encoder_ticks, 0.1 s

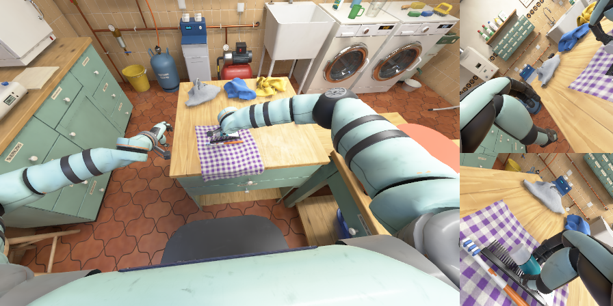R joints 80 28 -96 80 60 -63 105, 553 -27 868, -1 0 -100, 100 9 -1, 21, tips 13 20 104, 18 53 105, 4 55 106. L joints 42 62 -61 119 25 -64 94, 500 197 932, 33 -6 -94, -93 16 -34, 50, tips 13 -8 104, 18 -71 105, 3 -70 105. Torso joints 308. Base. Head -6 54. Camera 98 -6 1423, 53 -6 -85, -10 -100 1
2959,2364,954,2955,2725,1330,3238,21,13,20,104,18,53,105,4,55,106,2530,2758,1357,3400,2333,1319,3119,50,13,-8,104,18,-71,105,3,-70,105,308,0,0,2048,1983,2666

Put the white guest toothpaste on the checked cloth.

2955,2348,956,2936,2720,1333,3237,6,13,31,101,17,47,103,3,51,104,2530,2758,1357,3400,2332,1320,3119,50,13,-8,104,18,-71,105,3,-70,105,308,0,0,2048,1983,2666
